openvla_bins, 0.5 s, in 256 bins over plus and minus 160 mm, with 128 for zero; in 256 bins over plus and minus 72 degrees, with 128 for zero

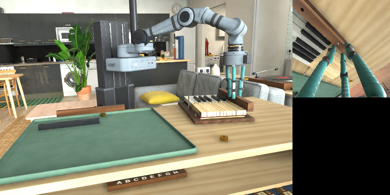R 410 -13 1011, 5 98 18, 100 -6 4, 36. Base. Camera 303, -4 -98 -21

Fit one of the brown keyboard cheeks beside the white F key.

128 130 128 128 128 128 54 128 128 128
